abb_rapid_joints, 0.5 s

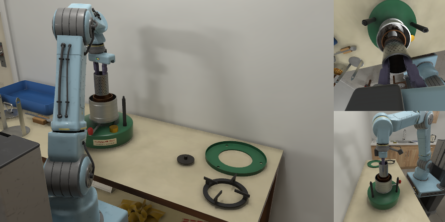R joints -24 20 6 84 -29 90 8, 503 233 277, 0 0 -100, -8 -100 0, 29. Torso joints 455. Camera -472 -569 668, 81 41 -41, 46 -89 1
MoveAbsJ [-23.6,20.4,6.0,84.3,-28.9,89.7,7.7], vmax, fine, tool0;
g_MoveTo 29.0;
Set_torso [455.0];

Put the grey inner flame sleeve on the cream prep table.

MoveAbsJ [-29.4,12.6,8.3,90.9,-29.2,91.4,15.1], vmax, fine, tool0;
g_MoveTo 32.9;
